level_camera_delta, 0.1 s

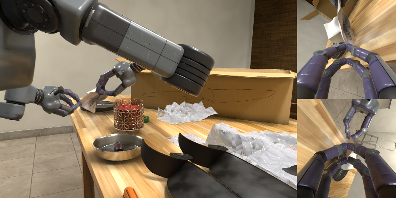R -202 162 1078, -79 57 22, -55 -82 16, 0, tips 22 -5 176, 22 7 177, -22 8 178, -22 -6 177. L -335 229 1089, 53 34 77, 27 80 -54, 0, tips 23 6 176, 22 -8 177, -22 -5 177, -22 7 177. Camera 296, 0 18 98, 100 0 0

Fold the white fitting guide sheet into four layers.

R500500500t500512491i500478487m500476485r500521486 Lt500475486i500538476m500538475r500464478
